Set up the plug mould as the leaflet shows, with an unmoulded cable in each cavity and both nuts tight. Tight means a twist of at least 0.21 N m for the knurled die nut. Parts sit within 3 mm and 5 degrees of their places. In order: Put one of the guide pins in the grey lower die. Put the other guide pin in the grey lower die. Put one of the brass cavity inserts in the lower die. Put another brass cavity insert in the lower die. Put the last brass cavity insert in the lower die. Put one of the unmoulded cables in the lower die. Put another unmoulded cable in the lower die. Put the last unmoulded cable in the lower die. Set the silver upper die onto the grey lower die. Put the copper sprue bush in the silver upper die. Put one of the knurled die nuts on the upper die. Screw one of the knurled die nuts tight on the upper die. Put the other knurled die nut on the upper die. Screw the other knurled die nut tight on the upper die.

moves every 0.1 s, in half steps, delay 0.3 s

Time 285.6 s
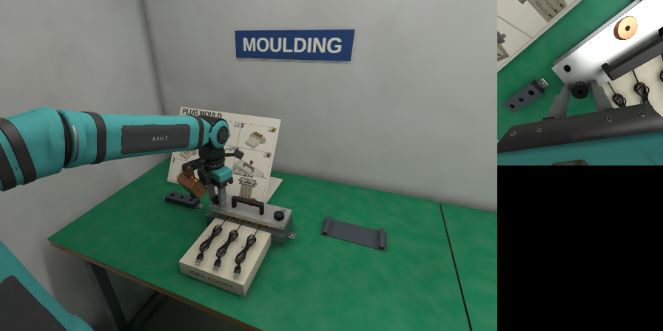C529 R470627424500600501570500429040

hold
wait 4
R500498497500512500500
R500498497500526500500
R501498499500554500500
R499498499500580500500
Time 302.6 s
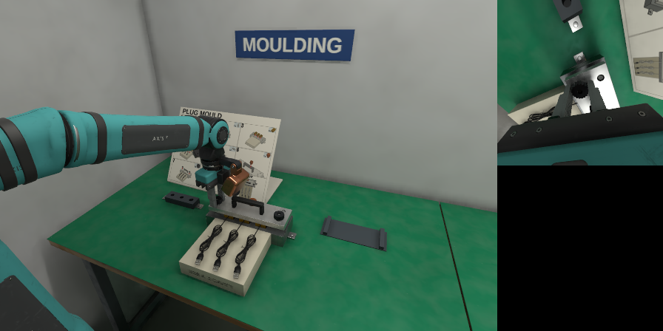C529 R470627424500600500559500581028

R500498500503502500518
hold
hold
R499498498500500500500
hold
hold
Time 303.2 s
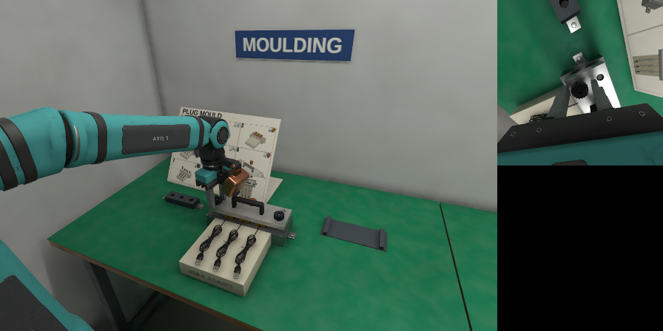C529 R471627424500600500561500579046

hold
R499492498
R499486498
R499472498
R499460498
R499442498
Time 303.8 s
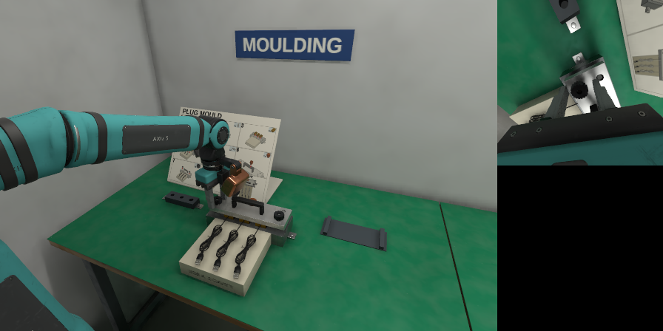C529 R471627424500600500561500579046

R498430497500500500507
R498422494500498500500
R500416490500494500520
R499416483500490500500
R499414476500488500514
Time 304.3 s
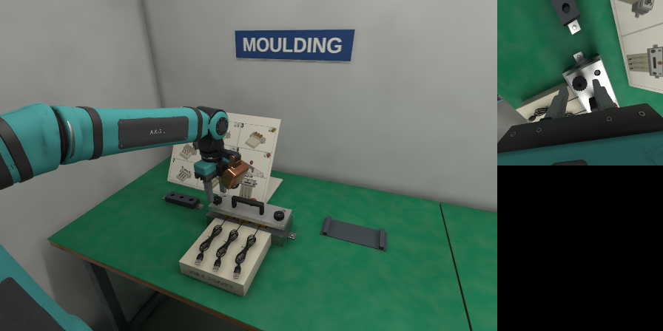C529 R470620424500600500561500579048

R501418467500486500500
R501420460500484500514
R501424456500482500500
R500426452500482500514
R500426451500484500500
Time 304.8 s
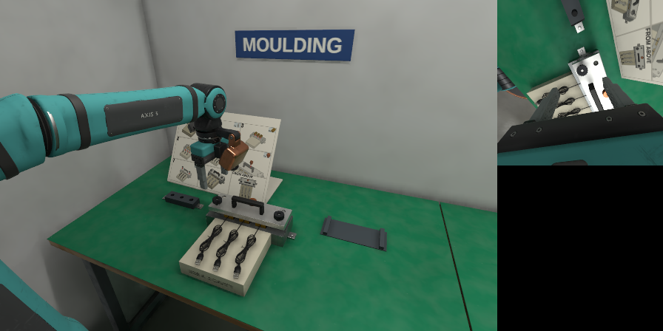C529 R470604421500600500556500583082

R501430453500484500500
R502438458500486500500
R501446463500488500500
R501460470
R501472479500494500500
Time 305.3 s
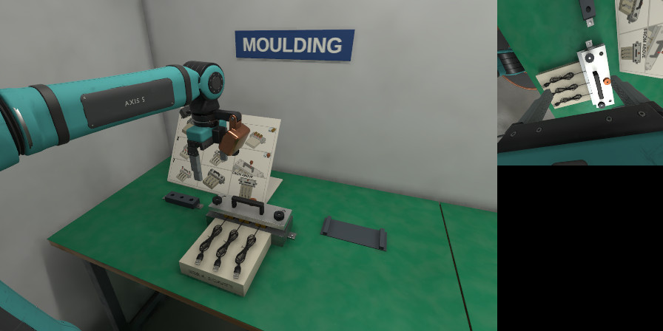C529 R471590413500600500547500589110

hold
R499492494
hold
hold
hold
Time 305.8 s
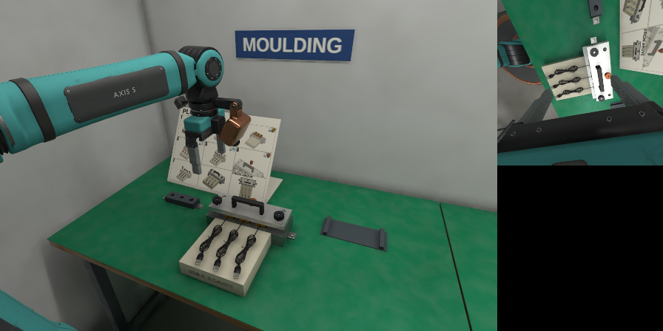C529 R471582408500600501541499591110

hold
hold
hold
hold
hold
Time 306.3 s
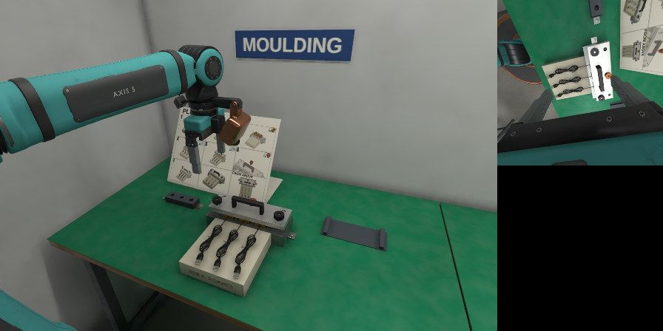C529 R471582407500600500541500591110

hold
hold
hold
